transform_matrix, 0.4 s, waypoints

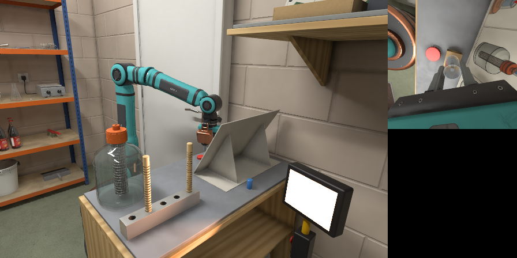R 575 178 81, 0 0 -100, 87 49 0, 36. Camera 1347 -599 517, -72 63 -29, 65 76 1
matrix: -0.489 0.872 0.003 0.575 0.872 0.489 -0.002 0.178 -0.003 0.001 -1.000 0.081; gripper: 0.036

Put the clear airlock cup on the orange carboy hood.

matrix: -0.489 0.872 0.003 0.576 0.872 0.489 -0.002 0.178 -0.004 0.002 -1.000 0.100; gripper: 0.026
